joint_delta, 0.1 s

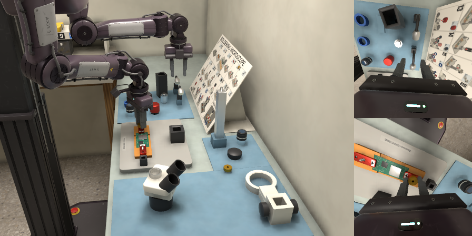R joints -9 -8 -52 75 42 -72 -17, 261 74 53, 0 0 -100, -47 88 0, 24. L joints -2 -1 13 95 -4 -92 -99, 431 306 149, 0 0 -100, 100 1 0, 40. Torso joints 888. Base. Camera 269 -968 655, 10 86 -49, 99 -12 -1

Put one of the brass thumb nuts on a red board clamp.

R501500499500501498499515 L500500499499500500500500 B500500500
